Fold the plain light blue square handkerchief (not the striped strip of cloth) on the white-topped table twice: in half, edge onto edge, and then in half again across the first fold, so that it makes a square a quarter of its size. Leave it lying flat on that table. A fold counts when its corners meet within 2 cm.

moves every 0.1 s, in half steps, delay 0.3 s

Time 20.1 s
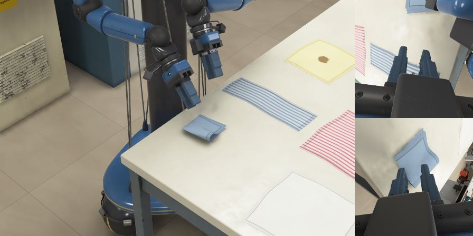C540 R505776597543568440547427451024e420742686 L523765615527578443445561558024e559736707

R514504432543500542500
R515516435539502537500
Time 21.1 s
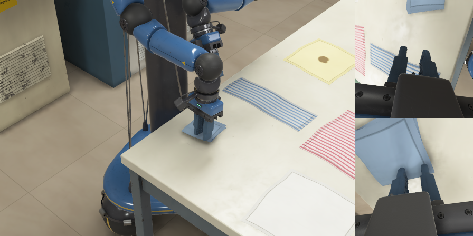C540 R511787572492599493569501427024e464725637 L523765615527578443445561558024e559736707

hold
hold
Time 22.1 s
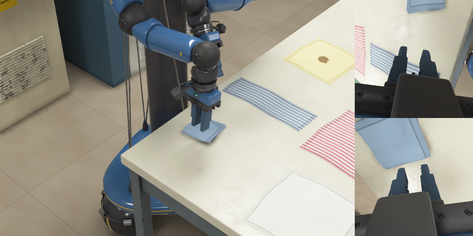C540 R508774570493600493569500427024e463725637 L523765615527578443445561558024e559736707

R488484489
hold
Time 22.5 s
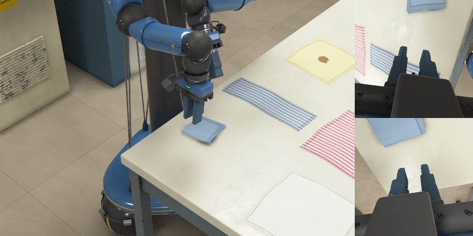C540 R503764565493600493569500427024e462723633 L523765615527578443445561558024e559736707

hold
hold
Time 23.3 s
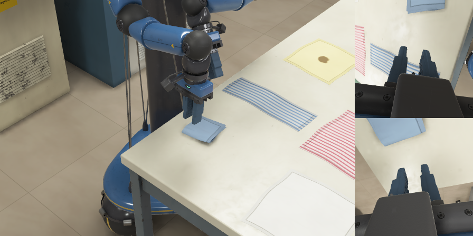C540 R503764565493600493569500427024e462723632 L523765615527578443445561558024e559736707

hold
hold
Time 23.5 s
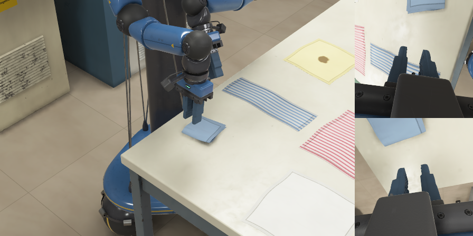C540 R503764565493600493569500427024e462723632 L523765615527578443445561558024e559736707

done
